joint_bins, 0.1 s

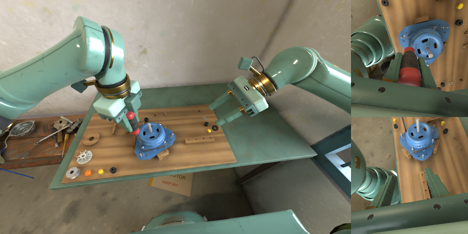R joints 73 67 -55 124 -87 81 -62, 401 -167 247, -1 71 -71, 100 1 -1, 58. L joints 93 29 -68 118 148 -140 -153, 399 101 238, 0 0 -100, 90 -43 0, 29. Torso joints 291. Base. Camera 162 -9 524, 65 -7 -75, -11 -99 0

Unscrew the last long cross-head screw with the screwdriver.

128 128 128 128 128 128 128 135 127 127 128 128 127 128 128 0 128 128 128 128
